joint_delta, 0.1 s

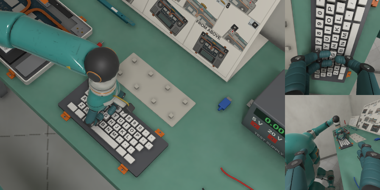R joints 2 79 43 118 -16 70 -140, 347 -253 204, 3 99 -10, 95 -6 -31, 126, tips 0 -75 146, 12 74 147, -12 74 147. L joints 105 74 -61 123 -82 94 -102, 434 184 21, 0 1 -100, -100 -7 -1, 7, tips 0 14 130, 12 -12 131, -12 -8 129. Torso joints 355. Base. Camera 72 -194 1083, 39 28 -88, 66 -75 5

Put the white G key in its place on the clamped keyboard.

L496499498501496497501493t500496497i500505498m500499500
